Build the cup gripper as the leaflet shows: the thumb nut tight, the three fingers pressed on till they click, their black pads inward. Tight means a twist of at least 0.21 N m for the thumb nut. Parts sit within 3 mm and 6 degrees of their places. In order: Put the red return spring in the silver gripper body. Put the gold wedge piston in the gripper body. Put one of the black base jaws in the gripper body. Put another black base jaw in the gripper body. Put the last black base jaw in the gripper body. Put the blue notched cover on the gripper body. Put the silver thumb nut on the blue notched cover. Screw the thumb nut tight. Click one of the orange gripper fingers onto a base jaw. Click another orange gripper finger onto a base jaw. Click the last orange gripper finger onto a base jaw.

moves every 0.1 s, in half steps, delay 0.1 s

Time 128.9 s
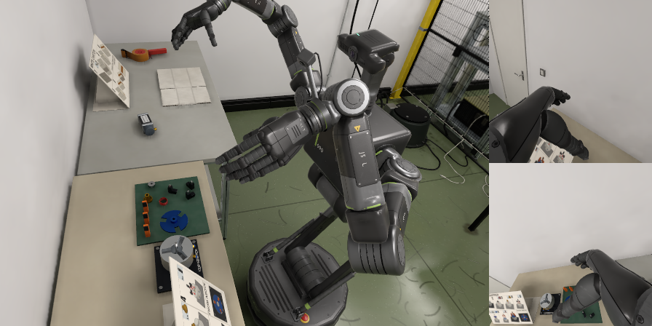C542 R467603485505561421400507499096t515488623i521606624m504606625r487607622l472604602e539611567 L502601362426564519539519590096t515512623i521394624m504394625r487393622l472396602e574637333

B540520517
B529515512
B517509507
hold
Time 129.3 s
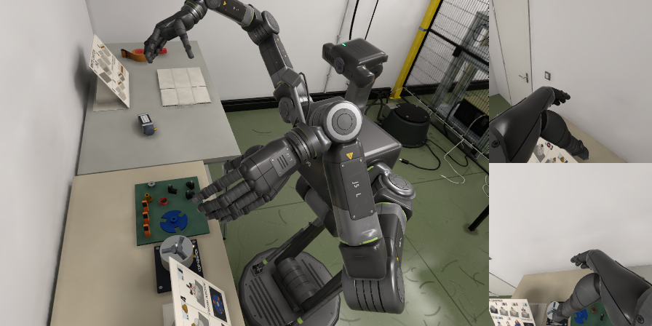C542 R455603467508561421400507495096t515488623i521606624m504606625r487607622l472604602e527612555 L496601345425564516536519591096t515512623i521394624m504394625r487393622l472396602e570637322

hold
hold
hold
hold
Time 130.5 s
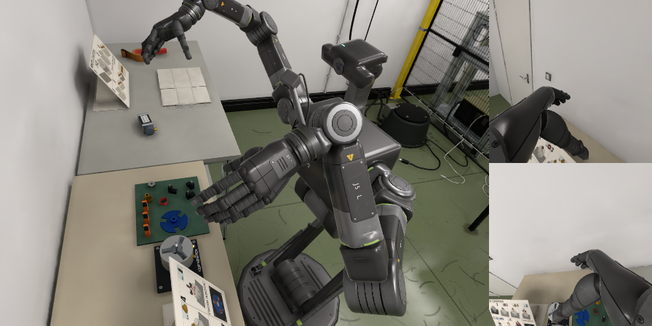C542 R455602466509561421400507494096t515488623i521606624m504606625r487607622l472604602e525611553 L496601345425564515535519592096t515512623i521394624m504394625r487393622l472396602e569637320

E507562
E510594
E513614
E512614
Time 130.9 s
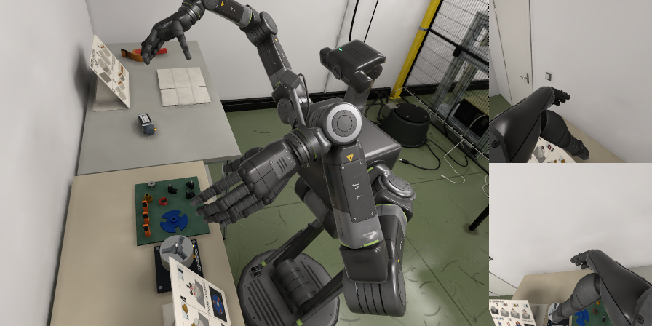C542 R455603466509561421400507494096t515488623i521606624m504606625r487607622l472604602e525611553 L496601344425564515535519592096t515512623i521394624m504394625r487393622l472396602e569637320

E510594
E506560
hold
hold
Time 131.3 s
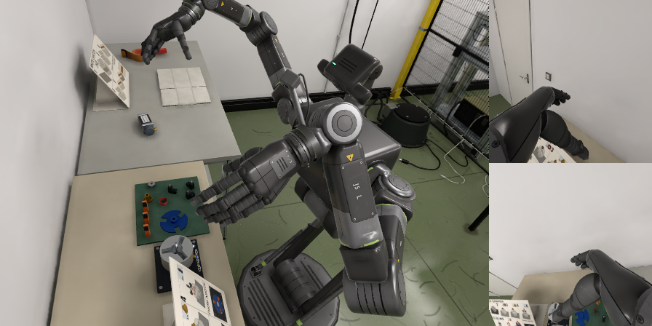C542 R455602466509561421400507494096t515488623i521606624m504606625r487607622l472604602e525611553 L496601344425564515535519592096t515512623i521394624m504394625r487393622l472396602e569637320

hold
hold
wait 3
Ri499500500m500493500r500499500
Ri497500500m500467494r500480501l501492504
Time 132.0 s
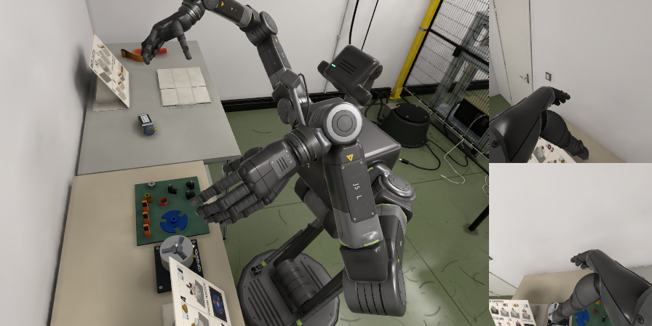C542 R455602466509561421400507494096t515488623i521606624m504606625r487607622l472604602e525611553 L496601344425564515535519592096t515512623i521394624m504394625r487393622l472396602e569637320

Ri495500500m501445473r501448487l503463506
Ri495500500m502449457r502437457l507439486
Rm502472461r502458447l506447460
Rr502486461l505473456
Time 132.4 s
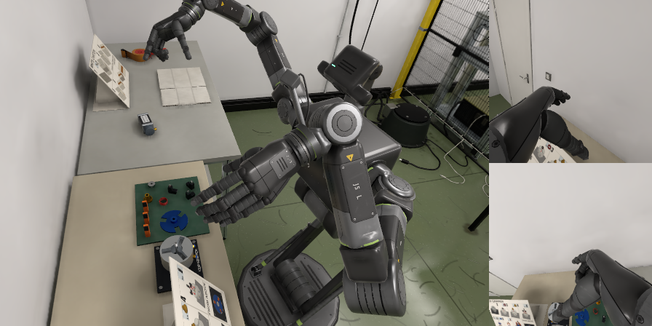C542 R455603466509561421400507494073t515488623i516605624m505547591r489544594l476552600e525611553 L496601344425564515535519592096t515512623i521394624m504394625r487393622l472396602e569637320

Rm500497492r501499487l501496474
Rm500500494r500500498l500500491
Rr500500498
Rr500501497l500500498
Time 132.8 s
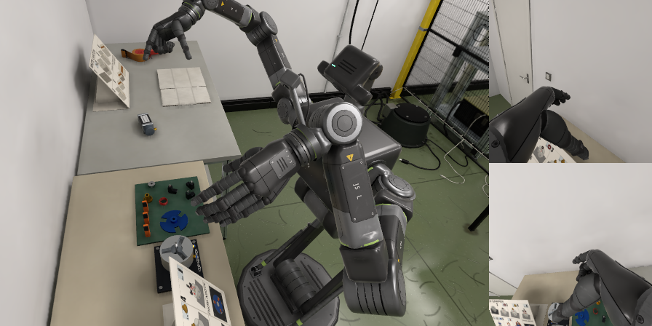C542 R455602466509561421400507494072t515488623i515605624m506543576r490540569l479538563e525611553 L496601344425564515535519592096t515512623i521394624m504394625r487393622l472396602e569637320

Rr500500498l500500498
Rr500500498
R502498496495500496500r500500499l500500498
R502498492489502490500
R501498489481504484500
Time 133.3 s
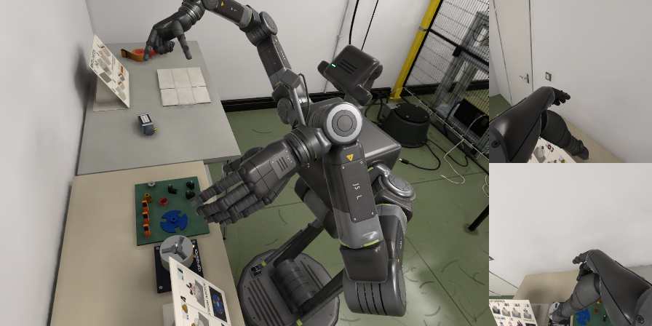C542 R455602466510559420401509494072t515488623i515605624m506544574r490540566l479539560e525611553 L496601344425564515535519592096t515512623i521394624m504394625r487393622l472396602e569637320

R502498487473506478500
R501496485464508469500
R499494484457510461500e495520511
R496494485449512453500e495522511
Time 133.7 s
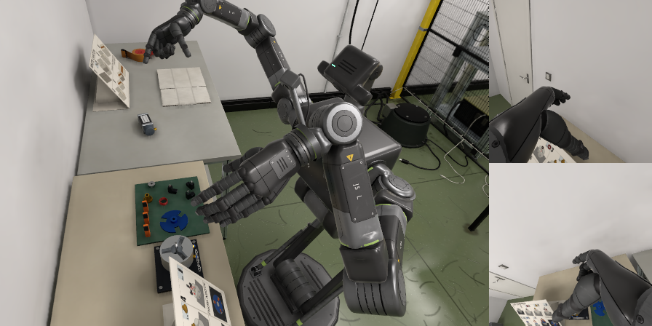C542 R455601463514540410403524496072t515488623i515605624m506544574r490540566l478539560e524614554 L496601344425564515535519592096t515512623i521394624m504394625r487393622l472396602e569637320

R494492486443512443500e494528513
R490492488437512434500e491534514
R486490493433512427500
R479494498430512419500
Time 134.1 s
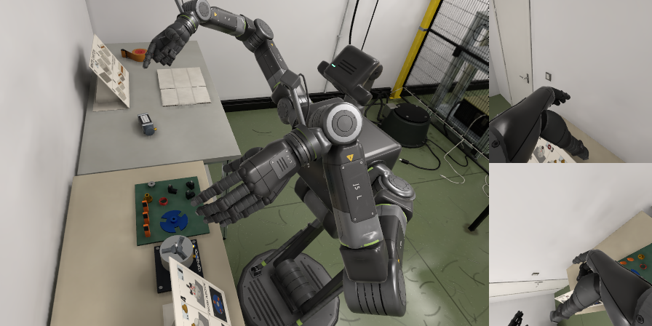C542 R453599460514497401419557487072t515488623i515605624m506544574r490540566l478539560e523619556 L496601344425564515535519592096t515512623i521394624m504394625r487393622l472396602e569637320

R471498506427512409500
R463506511424512401500
R459514516421510393500
R453524519419506387500
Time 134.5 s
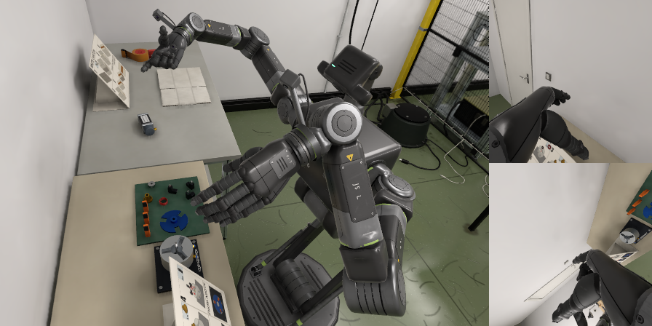C542 R446597462487448415462581456072t515488623i515605624m506544574r490540566l478539560e520627559 L496601344425564515535519592096t515512623i521394624m504394625r487393622l472396602e569637320

R449538522419504383500
R447554521419502378500
R448570519418500376500
R453586515416496372500
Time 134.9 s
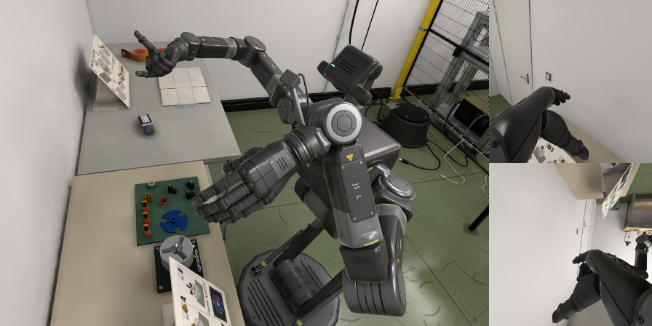C542 R434605468436442449519552417072t515488623i515605624m506544574r490540566l478539560e518637561 L496601345425564515535519592096t515512623i521394624m504394625r487393622l472396602e569637320

R461596508417496373500
R469604500419494374500
R478610494419494374500
R486618487421496375500
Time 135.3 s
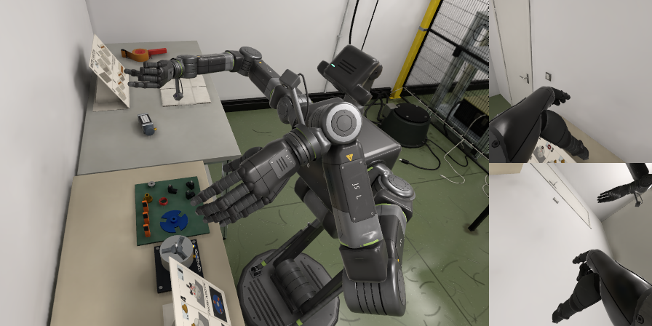C542 R425626470406491467534474410072t515488623i515605624m506544574r490540566l478539560e516647561 L496601345425564515535519592096t515512623i521394624m504394625r487393622l472396602e569637320

R494622484425498376500
R496634485427504376500e494554495
R498652490432512371500
R500666496441522374500
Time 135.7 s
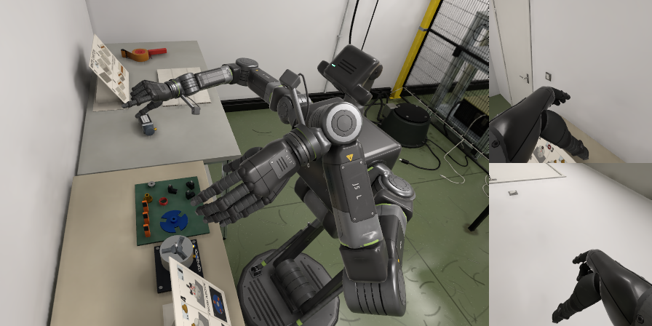C542 R424654468424548457485422439072t515488623i515605624m506544574r490540566l478539560e515658561 L496601344425564515535519592096t515512623i521394624m504394625r487393622l472396602e569637320

R505680504455526378500
R514678511468528389500
R526666515479528401500
R538646514486524415500
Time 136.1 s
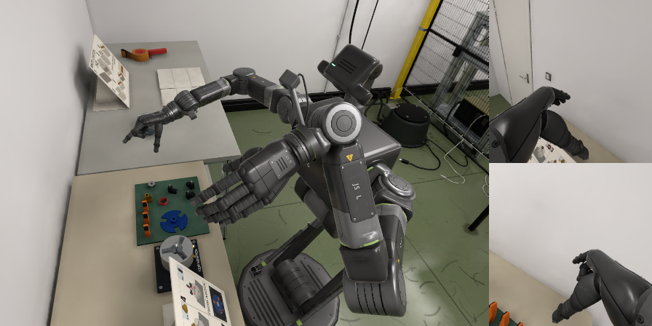C542 R426690468469579447421447469072t515488623i515605624m506544574r490540566l478539560e514668559 L496601344425564515535519592096t515512623i521394624m504394625r487393622l472396602e570637320

R541622511492520429500
R540598509495516442500
R535572506498512454500
R530552503499508466500
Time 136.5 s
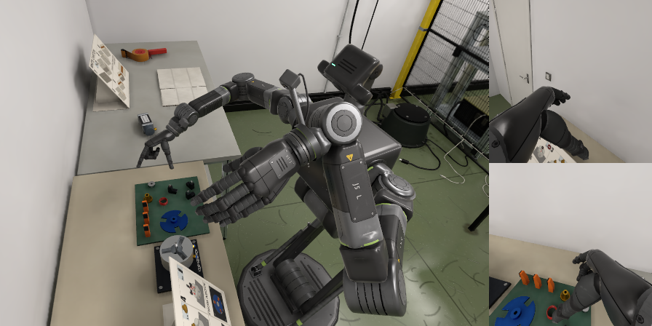C542 R435713470500583444402488483072t515488623i515605624m506544574r490540566l478539560e514673558 L496601344425564515535519592096t515512623i521394624m504394625r487393622l472396602e570637320

R519528502499504479500
R511512501
hold
hold
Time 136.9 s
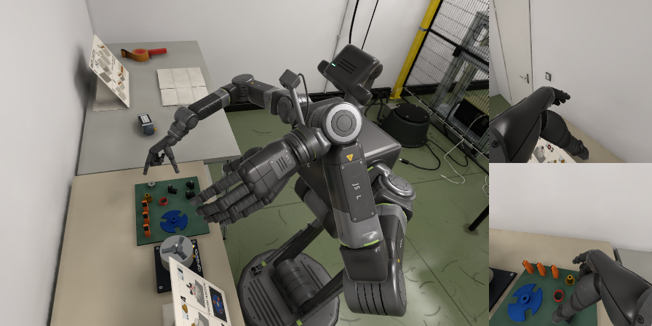C542 R439719471509582443401500485072t515488623i515605624m506544574r490540566l478539560e515675558 L496601344425564515535519592096t515512623i521394624m504394625r487393622l472396602e570637320

hold
hold
hold
R502494496
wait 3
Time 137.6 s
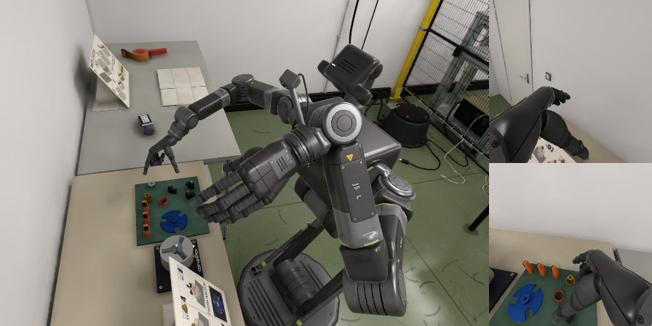C542 R439719471508582443401500485072t515488623i515605624m506544574r490540566l478539560e514675558 L496601344425564515535519592096t515512623i521394624m504394625r487393622l472396602e570637320

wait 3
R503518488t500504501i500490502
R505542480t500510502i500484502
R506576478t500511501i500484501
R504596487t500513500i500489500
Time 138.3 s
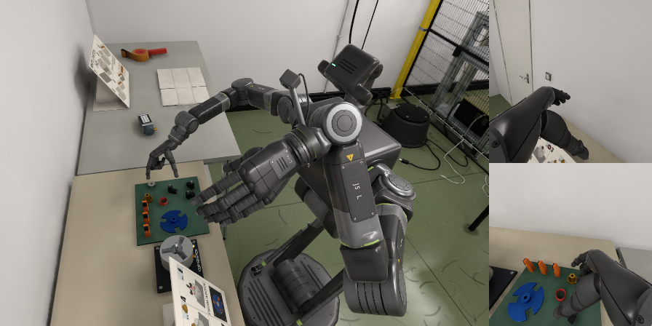C542 R439724468509582443401500485059t515494625i515593626m506544574r490540566l478539560e514679556 L496601344425564515535519592096t515512623i521394624m504394625r487393622l472396602e570637320

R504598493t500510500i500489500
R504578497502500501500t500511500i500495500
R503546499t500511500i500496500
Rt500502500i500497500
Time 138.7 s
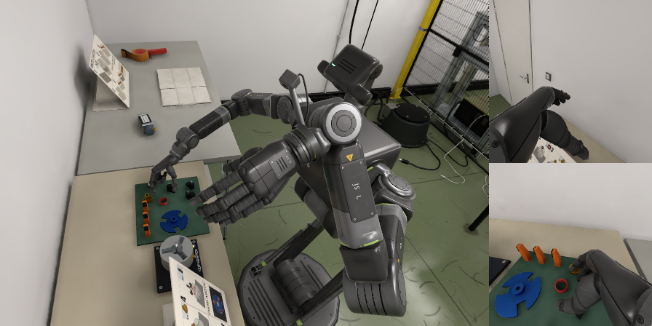C542 R439742467509582443401500485039t515508625i515582626m506544574r490540566l478539560e516689552 L496601344425564515535519592096t515512623i521394624m504394625r487393622l472396602e570637320

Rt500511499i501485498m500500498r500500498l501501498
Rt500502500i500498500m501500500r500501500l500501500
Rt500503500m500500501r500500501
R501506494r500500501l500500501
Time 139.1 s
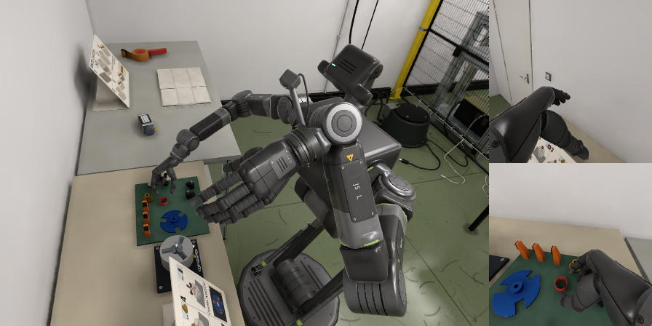C542 R439743467508582444401500485028t515516624i515574625m506544573r490540565l479539559e516691552 L496601344425564515535519592096t515512623i521394624m504394625r487393622l472396602e570637320

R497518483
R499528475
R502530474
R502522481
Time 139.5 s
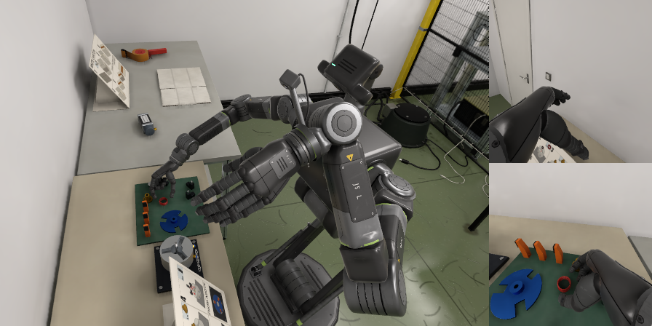C542 R439747464509582444401500485031t515515625i515578626m506544575r490540566l479539560e516694549 L496601344425564515535519592096t515512623i521394624m504394625r487393622l472396602e570637320

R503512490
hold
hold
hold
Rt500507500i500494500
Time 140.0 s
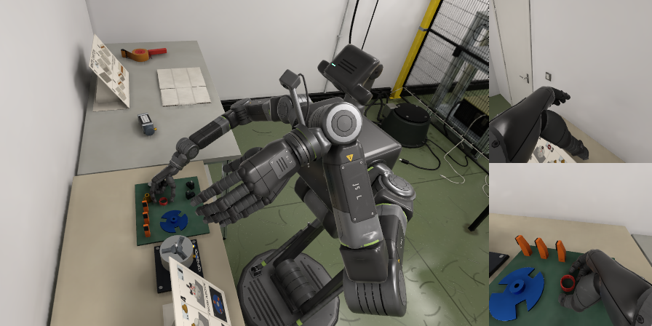C542 R439749462508582444401500485031t515515625i515578626m506544575r490540566l479539560e516698547 L496601344425564515535519592096t515512623i521394624m504394625r487393622l472396602e570637320

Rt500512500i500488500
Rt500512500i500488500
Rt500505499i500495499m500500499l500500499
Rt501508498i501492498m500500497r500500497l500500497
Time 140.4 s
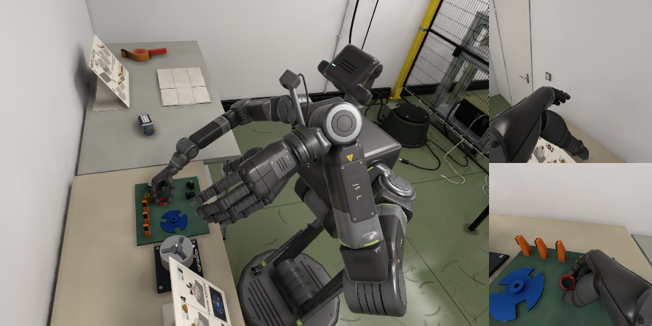C542 R439749462508582444401500485017t515525625i515569626m506544574r490540566l479539560e516697547 L496601344425564515535519592096t515512623i521394624m504394625r487393622l472396602e570637320

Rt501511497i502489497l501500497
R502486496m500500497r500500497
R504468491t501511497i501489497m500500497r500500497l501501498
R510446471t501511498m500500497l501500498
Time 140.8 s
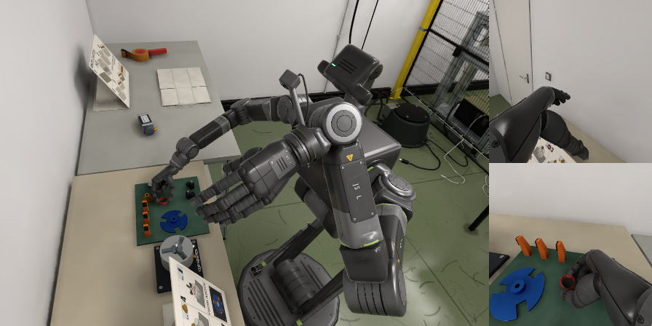C542 R439748462508582444401500485015t515526624i516569625m506544571r490540563l479539557e516697547 L496601344425564515535519592096t515512623i521394624m504394625r487393622l472396602e570637320

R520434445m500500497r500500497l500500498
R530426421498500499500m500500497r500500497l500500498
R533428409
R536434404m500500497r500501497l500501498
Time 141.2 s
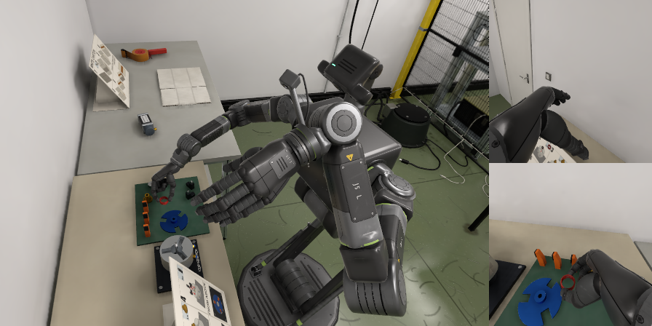C542 R443736451509582443401500485015t515526624i515568625m506544567r490540559l479540554e514698545 L496601344425564515535519592096t515512623i521394624m504394625r487393622l472396602e570637320

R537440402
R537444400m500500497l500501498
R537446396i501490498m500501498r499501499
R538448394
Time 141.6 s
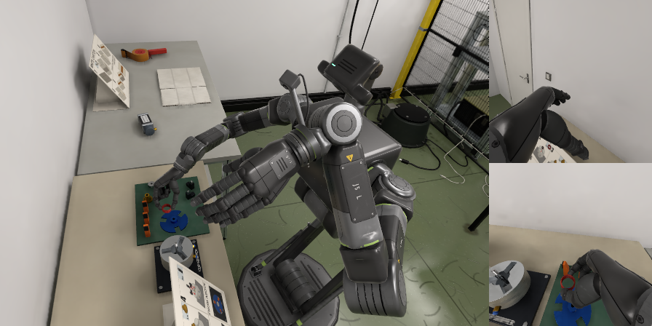C542 R450724432509582443401500485015t515526624i515568625m506544564r490541557l478541552e508705532 L496601344425564515535519592096t515512623i521394624m504394625r487393622l472396602e570637320

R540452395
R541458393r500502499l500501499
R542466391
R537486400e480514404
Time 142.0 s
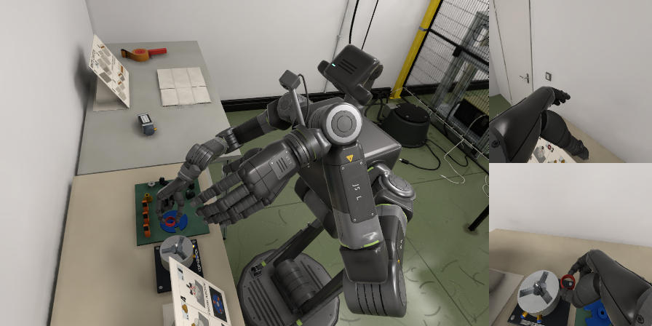C542 R457716411509582443401500485015t515526624i515569625m506545563r490543556l478542551e502711513 L496601344425564515535519592096t515512623i521394624m504394625r487393622l472396602e570637320

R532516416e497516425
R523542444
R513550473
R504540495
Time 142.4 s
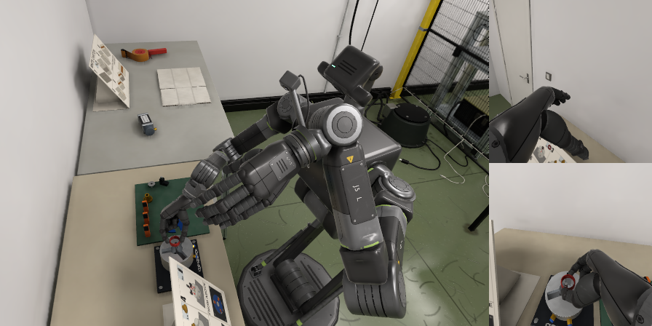C542 R463720396509582443401500485015t515526624i515569625m506545563r490543556l478542551e501714498 L496601344425564516535519592096t515512623i521394624m504394625r487393622l472396602e569637320

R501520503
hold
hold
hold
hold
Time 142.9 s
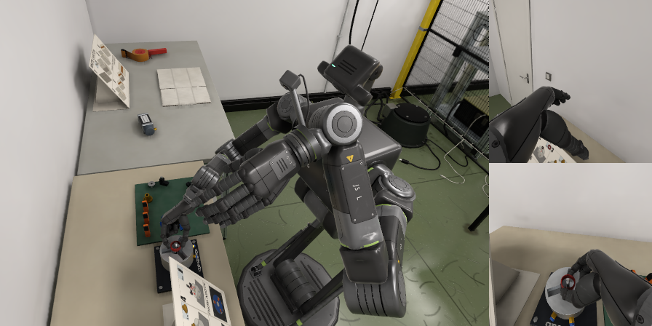C542 R463724396509582443401500485015t515526624i515569625m506545563r490543556l478542551e503716498 L496601344425564516535519592096t515512623i521394624m504394625r487393622l472396602e569637320

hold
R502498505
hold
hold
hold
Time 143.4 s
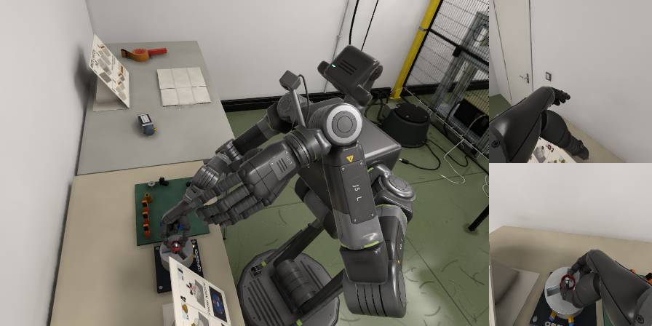C542 R463724396509582443401500485015t515526624i515569625m506545563r490543556l478542551e503716498 L496601344425564516535519592096t515512623i521394624m504394625r487393622l472396602e569637320

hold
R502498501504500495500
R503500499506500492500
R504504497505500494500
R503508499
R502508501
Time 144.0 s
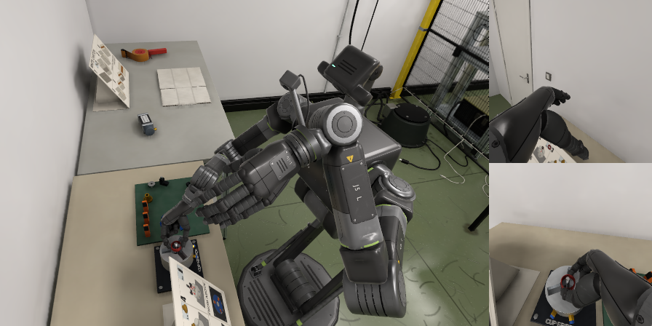C542 R463725396512583446401504485015t515526624i515569625m506545563r490543556l478542551e502715497 L496601344425564516535519592096t515512623i521394624m504394625r487393622l472396602e569637320

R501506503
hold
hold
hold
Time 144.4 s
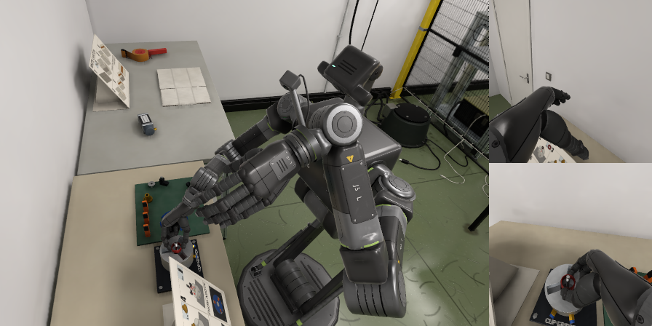C542 R463726396512583446401504485015t515526624i515569625m506545563r490543556l478542551e503716497 L496601344425564516535519592096t515512623i521394624m504394625r487393622l472396602e569637320

Rt500508498i502491498
Rt500503499i501497499
Rt500499500i500501500
hold
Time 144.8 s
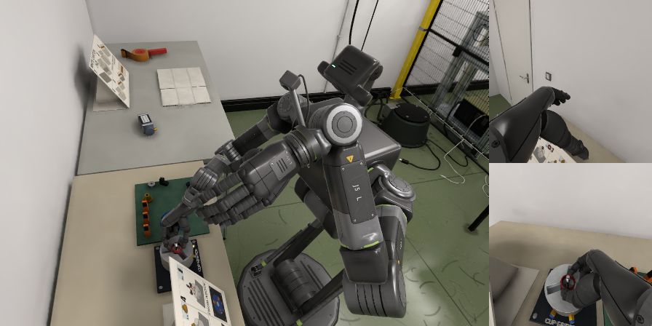C542 R463726396512583446401504485016t515526624i516569625m506545563r490543556l478542551e503716497 L496601344425564516535519592096t515512623i521394624m504394625r487393622l472396602e569637320

R502496501t500498500i499502500
R502492505i500502500
R498482517500502500500t500494500i500505500m500500501r500499501l500500501
R490472533500506500500i500504500m500499505r500498504l500498504
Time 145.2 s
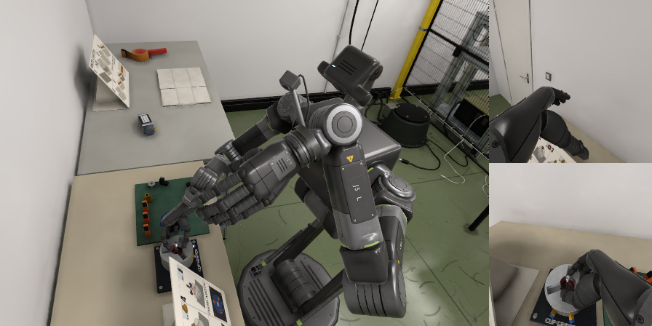C542 R463726396512583446401504485020t515524624i515572625m506545563r490543556l478542551e503716497 L496601344425564516535519592096t515512623i521394624m504394625r487393622l472396602e569637320

R477472560499512502500m500498507r500499503l500499503
R466476584497516501500m500499508r500499506l500499504e499488562
R456488599497520501500m500500506e506486579
R452496603497520501500r500500504l501498504
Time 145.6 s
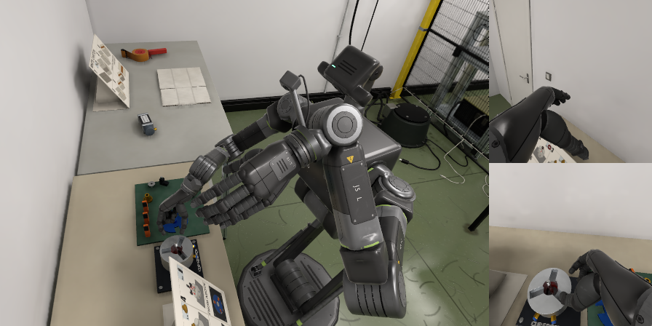C542 R458721409507583444400504494025t515519624i515575625m506543571r490541561l478541555e502714504 L496601344425564516535519592096t515512623i521394624m504394625r487393622l472396602e569637320

R452504603499518502500m500500502r500500502
R450510602499518502500r500500502l501499503
R450512602499518502500
R451516601499518502500r500499501
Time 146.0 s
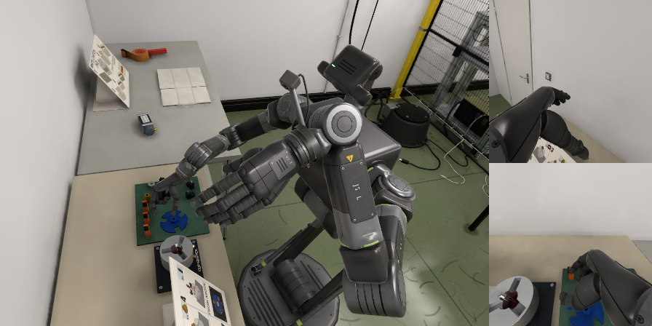C542 R448722428499582443400503506026t515519624i515576625m506543574r490541565l479539559e505711519 L496601344425564516535519592096t515512623i521394624m504394625r487393622l472396602e570637320

R451518601499518502500r500499501e525476568
R449522600498520504500e525476563
R450526598498520504500
R451532596499520502500
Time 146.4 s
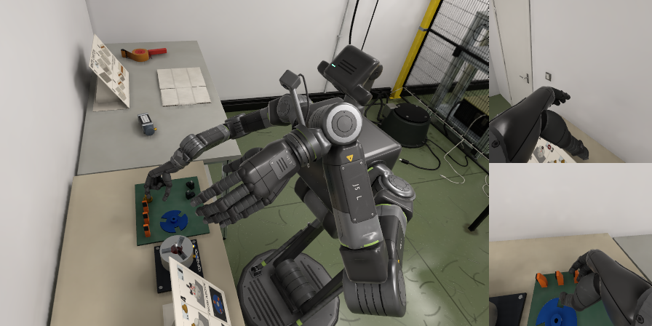C542 R438726448490581443402501519026t515519624i515576625m506543574r490540566l479539559e510707533 L496601344425564516535519592096t515512623i521394624m504394625r487393622l472396602e570637320

R454538595499520502500
R457544588499520502500
R467548568499518502500
R478546545499516502500
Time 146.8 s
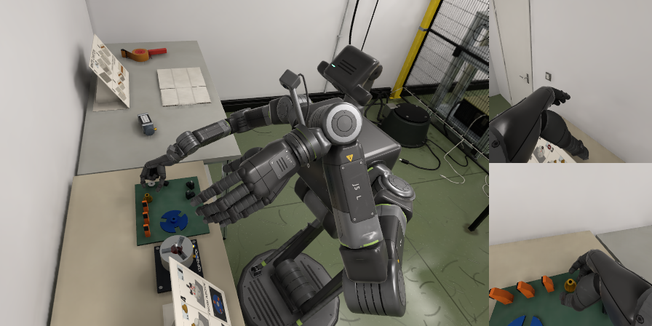C542 R428734466482581444405501531026t515519624i515576625m506543574r490540566l479539559e515705540 L496601344425564515535519592096t515512623i521394624m504394625r487393622l472396602e569637320

R489530522
hold
hold
hold
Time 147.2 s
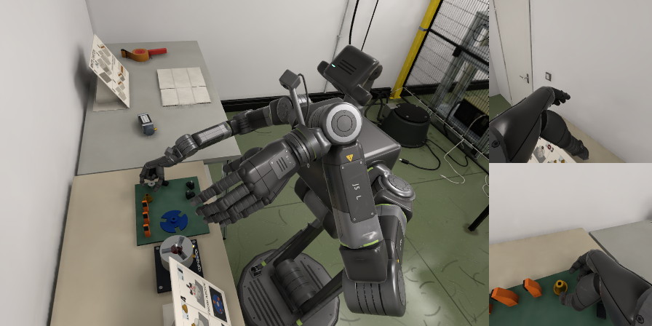C542 R426740470479580445407500536026t515519624i515576625m506543574r490540566l479539559e518707541 L496601344425564515535519592096t515512623i521394624m504394625r487393622l472396602e569637320

R503498499
hold
R499506493i500498500
R495518482499500502500t501505499i501495499
R493530474t500502500i500498500
R492532476t500502500i500499500
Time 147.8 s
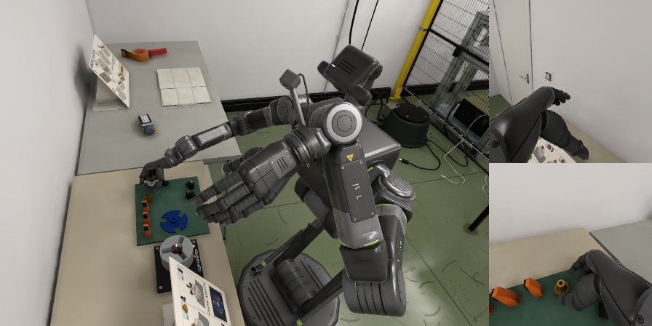C542 R425741469478580444407500536024t515519624i515574625m506543574r490540566l479539559e518708539 L496601344425564515535519592096t515512623i521394624m504394625r487393622l472396602e569637320

R494522484t500505500i500495500m500500499r500500499l500500499
R498510490t500500501i500499500m500500501r500500501l500500501
Rt500505499i500495499m500500499r500500499l501500500
Rt500499500i500501500m500500501r500500501l500500501
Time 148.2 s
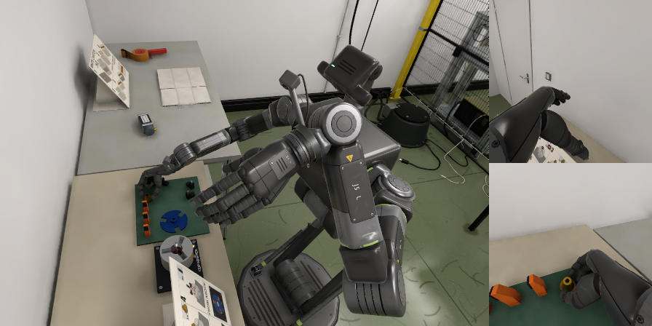C542 R424746465478580444407500536018t515524624i515570625m506543573r490540565l479539559e518712535 L496601344425564515535519592096t515512623i521394624m504394625r487393622l472396602e569637320

Rt500499500
hold
hold
R503498499
hold
hold
R501498498
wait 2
Rt500503500i500499500
Rt500509500i500493500
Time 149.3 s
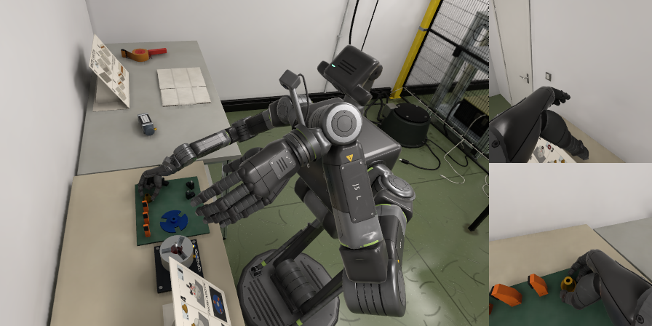C542 R424747465478580444407500536019t515523624i515571625m506543574r490540566l478539560e518712534 L496601344425564515535519592096t515512623i521394624m504394625r487393622l472396602e569637320

Rt500512500i500490500
Rt500505500i500489500
Rt500504500i500496500
Rt500502499
